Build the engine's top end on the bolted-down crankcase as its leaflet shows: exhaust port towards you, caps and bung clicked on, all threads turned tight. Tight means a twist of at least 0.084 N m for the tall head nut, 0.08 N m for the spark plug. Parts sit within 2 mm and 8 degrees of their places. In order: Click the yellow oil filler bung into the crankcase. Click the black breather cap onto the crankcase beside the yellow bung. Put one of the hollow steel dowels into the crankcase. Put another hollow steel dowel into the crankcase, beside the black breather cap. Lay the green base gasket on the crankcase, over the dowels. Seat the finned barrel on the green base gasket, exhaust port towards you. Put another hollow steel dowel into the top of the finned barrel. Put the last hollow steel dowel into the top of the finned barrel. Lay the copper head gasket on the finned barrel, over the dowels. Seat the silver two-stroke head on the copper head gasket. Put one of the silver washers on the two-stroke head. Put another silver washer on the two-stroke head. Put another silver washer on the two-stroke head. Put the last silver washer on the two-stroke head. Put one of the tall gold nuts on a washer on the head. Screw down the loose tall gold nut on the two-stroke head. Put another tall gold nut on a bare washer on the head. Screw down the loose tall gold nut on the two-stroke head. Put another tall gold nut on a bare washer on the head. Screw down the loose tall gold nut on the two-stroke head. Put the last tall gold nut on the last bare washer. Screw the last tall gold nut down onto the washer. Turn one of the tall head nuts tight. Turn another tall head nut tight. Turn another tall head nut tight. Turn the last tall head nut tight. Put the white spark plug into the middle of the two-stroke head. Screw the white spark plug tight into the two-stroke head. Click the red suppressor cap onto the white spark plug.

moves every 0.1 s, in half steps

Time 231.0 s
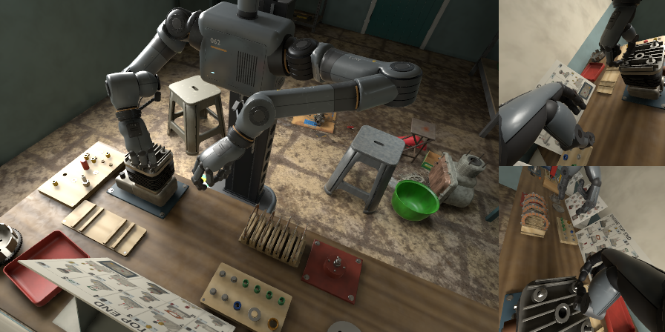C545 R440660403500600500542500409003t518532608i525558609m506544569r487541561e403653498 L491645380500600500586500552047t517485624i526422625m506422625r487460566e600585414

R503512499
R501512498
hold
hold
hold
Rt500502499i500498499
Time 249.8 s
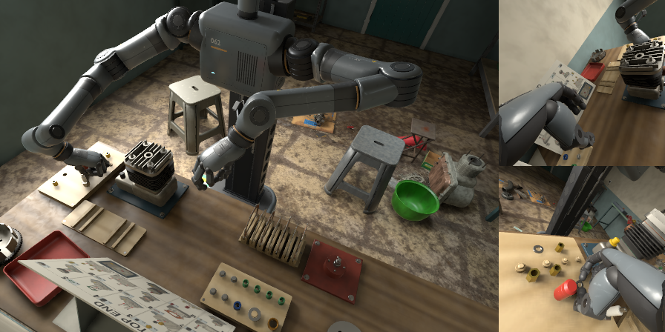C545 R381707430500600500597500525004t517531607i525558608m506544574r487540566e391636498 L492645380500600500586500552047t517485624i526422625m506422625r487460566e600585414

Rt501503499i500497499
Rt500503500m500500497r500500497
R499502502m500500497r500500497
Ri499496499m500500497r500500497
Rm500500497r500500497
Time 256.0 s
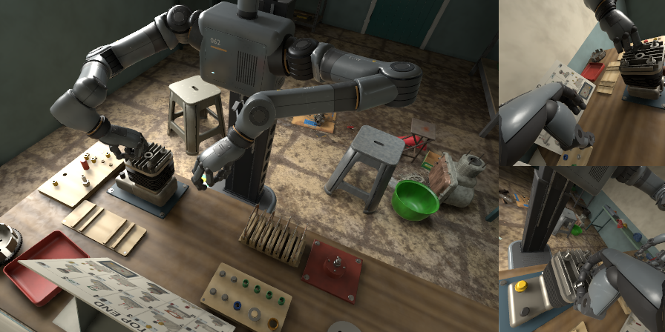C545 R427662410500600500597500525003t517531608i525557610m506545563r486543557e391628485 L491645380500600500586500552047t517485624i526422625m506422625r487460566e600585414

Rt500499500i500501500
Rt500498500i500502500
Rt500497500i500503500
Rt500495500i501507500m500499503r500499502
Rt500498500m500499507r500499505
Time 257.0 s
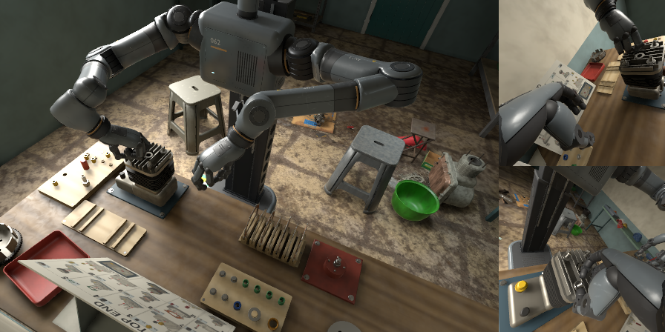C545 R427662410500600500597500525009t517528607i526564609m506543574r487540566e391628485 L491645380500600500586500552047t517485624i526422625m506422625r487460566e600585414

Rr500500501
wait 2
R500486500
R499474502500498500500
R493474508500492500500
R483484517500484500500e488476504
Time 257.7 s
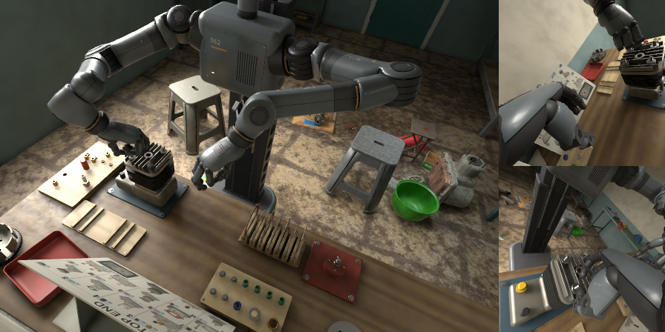C545 R427658410500600500597500526009t517528607i526564609m506543575r487540566e391626485 L491645380500600500586500552047t517485624i526422625m506422625r487460566e600585414

R468504532500472500500e480464513
R452528545500458500500e478462522
R438544557502444501500e478450523
R430554567502436501500e478442523
R427556570501432498500e480442529
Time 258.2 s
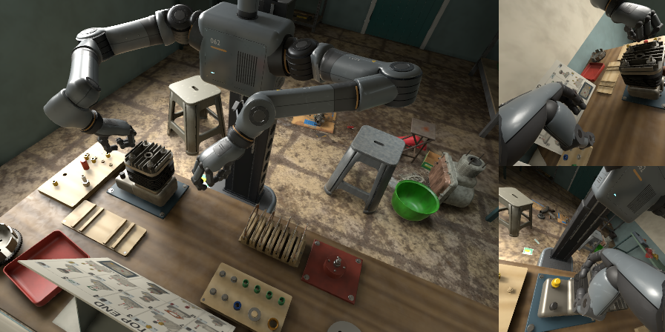C545 R413666424499600499576501565009t517528607i526564609m506543575r487540566e385614491 L491645380500600500586500552047t517485624i526422625m506422625r487460566e600585414

R426556572501432498500e484448528
R424556571502430501500e488468530
R426556572502430501500e490476530
R427558570500430500500e490488541
R428556566500432500500e491494544
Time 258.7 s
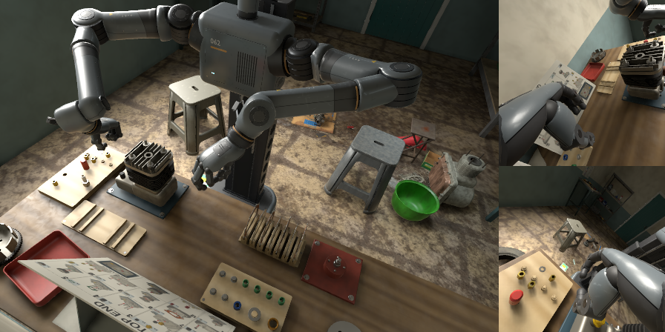C545 R394680442501600500527500596009t517528607i526564609m506543575r487540566e381605500 L491645380500600500586500552047t517485624i526422625m506422625r487460566e600585414

R434552562499438502500 Le500496500
R444546553499446502500
R461544538499460502500
R476542523499474502500
R488536508
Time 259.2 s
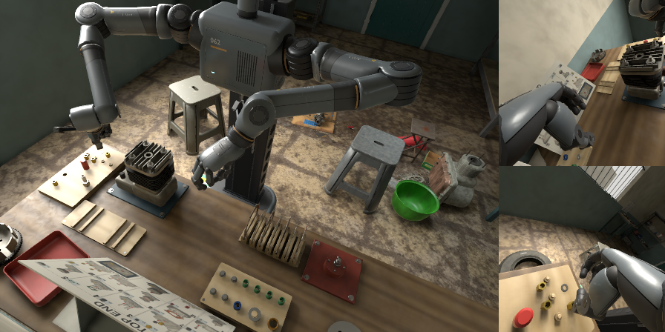C545 R379694457501600501477500597009t517528607i526565609m506543575r487540566e380605509 L491645380500600500586500552047t517485624i526422625m506422625r487460566e600585414

R497530501
R500518500
hold
hold
hold
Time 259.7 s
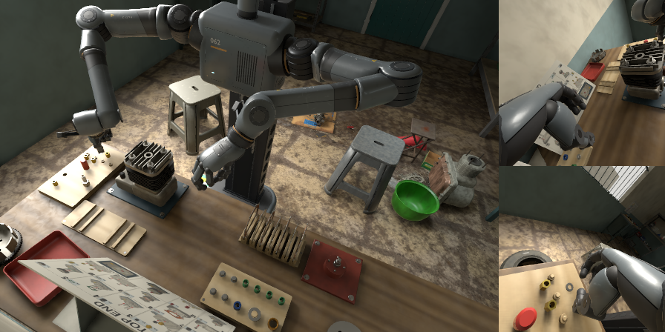C545 R379698458500600500476500597009t517528607i526565609m506543575r487540566e380607509 L491645380500600500586500552047t517485624i526422625m506422625r487460566e600585414

R496510499
R491522496498498499500e501506492
R492528499e501496481
R494528500e501488475
R498524499
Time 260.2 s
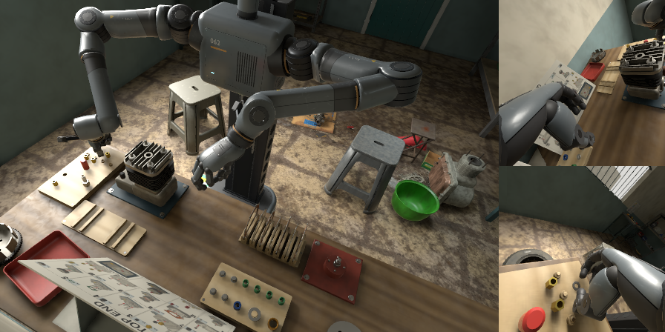C545 R377703457500600500475500597009t517528607i526565609m506543575r487540566e381607505 L491645380500600500586500552047t517485624i526422625m506422625r487460566e600585414

R501520498
R500514500
hold
Rt500502500i500499500
Rt501505499i500496499m500500498r500500498
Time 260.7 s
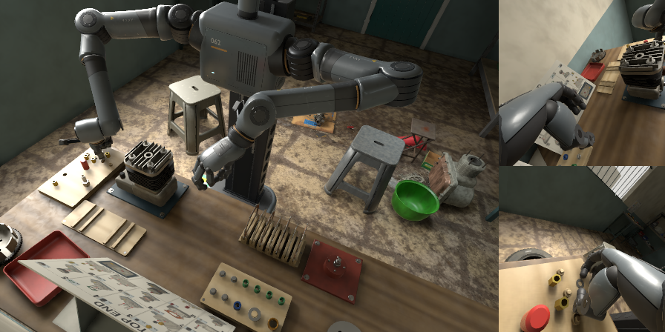C545 R377706457500600500475500597009t517529607i526564608m506543575r487540566e381608504 L492645380500600500586500552047t517485624i526422625m506422625r487460566e600585414

R500504500t501507498i500493498m500500497r500500497
Ri500495499
Rt500503500m500500497r500500497
Rt500501500i500499500m500500497r500500497
Rm500500497
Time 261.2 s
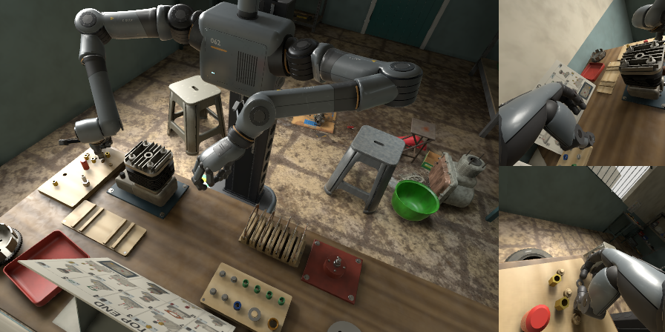C545 R377707457500600500475500597003t518532606i525561607m506544569r487540561e381608504 L492645380500600500586500552047t517485624i526422625m506422625r487460566e600585414

Rt500501500i500498500m500500497r500500497
Rt500502500m500500497
R500502500
R500496500i500498500m500501498r500501499
R500490500
R500490500t500503499i500497499m500501499
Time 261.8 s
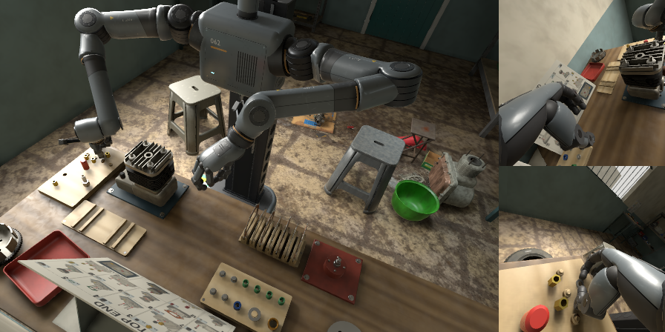C545 R377706457500600500475501597003t518533607i525561608m506544566r487541559e381607505 L491645380500600500586500552047t517485624i526422625m506422625r487460566e600585414

R500494500r500501499
hold
hold
R500488500t501504499i500496498
R500472500t501507498i500493497
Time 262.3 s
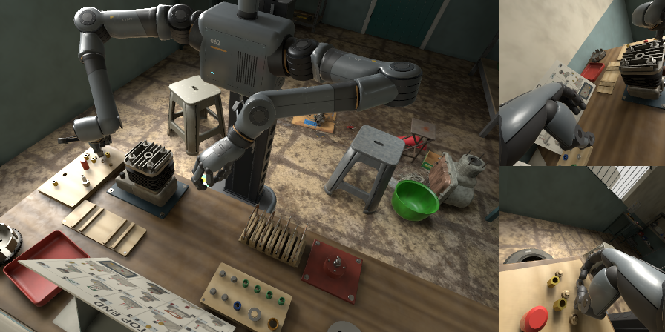C545 R377704457500600500475501597004t518533607i525561608m506545565r487542558e381606505 L491645380500600500586500552047t517485624i526422625m506422625r487460566e600585414

R502460501t501508497i499492496m500500499
R509452499t501509496r500501499
R524436488i499491496m500500498
R541424478
R556424468502500501500e503470482
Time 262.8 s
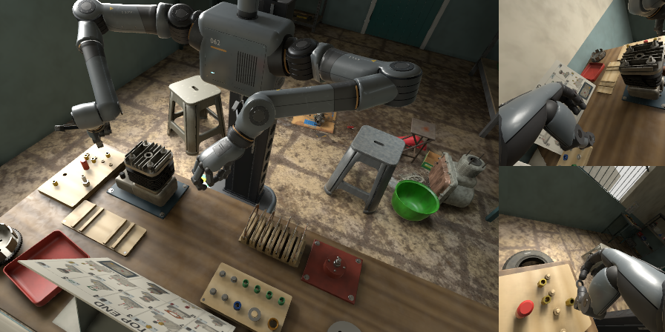C545 R382689454500600499475501597003t517533607i525560609m506545564r486543557e380600507 L491645380500600500586500552047t517485624i526422625m506422625r487460566e600585414

R567430462 Le500498500
R577436458
R583442453t501505499i500496499
R586446452500500500500t500504500
R586448452t499498504i500500504m500499512r500497510e519478436
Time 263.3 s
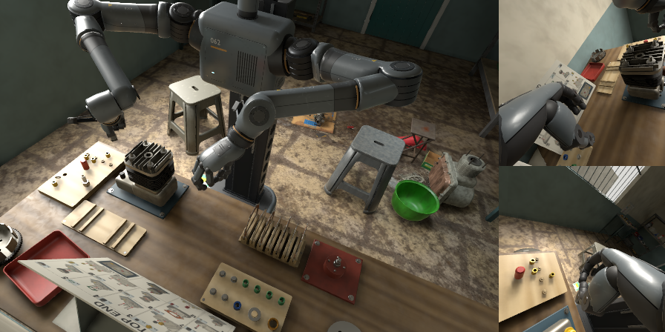C545 R403671442500600499475501597000t518541605i524552606m506545563r486543557e382595495 L491645380500600500586500552047t517485624i526422625m506422625r487460566e600585414

R557466471t499500503i500499503e517474453
Rt500502502i500498502
Rt500503499i500498499m500501502r500500502
Rt501506497i500495497m500500497r500500497
R497500501500502500500t501504498i500497498r500500497
